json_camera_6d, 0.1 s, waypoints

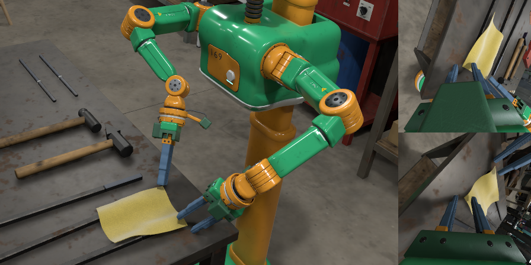R -88 115 1207, -15 99 -7, -9 -8 -99, 32. L -21 195 1098, -63 49 61, -69 -71 -15, 33. Camera 807, 7 -82 -56
{"right": {"position": [-0.088, 0.115, 1.207], "rotation": [0.984, 0.147, -0.103, -0.091, -0.081, -0.993], "gripper": 0.032}, "left": {"position": [-0.021, 0.195, 1.098], "rotation": [-0.359, 0.513, -0.779, -0.691, -0.708, -0.148], "gripper": 0.033}}

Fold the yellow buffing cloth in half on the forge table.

{"right": {"position": [-0.087, 0.118, 1.203], "rotation": [0.984, 0.148, -0.103, -0.092, -0.078, -0.993], "gripper": 0.032}, "left": {"position": [-0.023, 0.195, 1.099], "rotation": [-0.359, 0.514, -0.779, -0.691, -0.707, -0.148], "gripper": 0.033}}
